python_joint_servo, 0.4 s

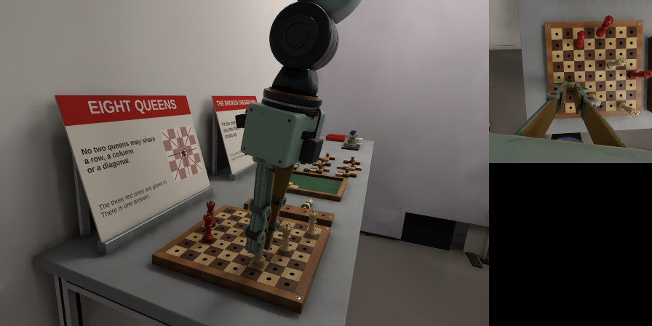R joints 4 52 101 -4 17 11, 881 -62 922, 17 -3 -99, -18 -98 0, 18. Torso joints 266. Camera 716 395 1181, 39 -89 -24, -91 -41 4
arm.servo_j([0.063, 0.916, 1.754, -0.077, 0.303, 0.186])
arm.gripper.move(0.018)
torso.move(0.266)

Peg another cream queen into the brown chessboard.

arm.servo_j([0.063, 0.920, 1.755, -0.079, 0.297, 0.187])
arm.gripper.move(0.000)
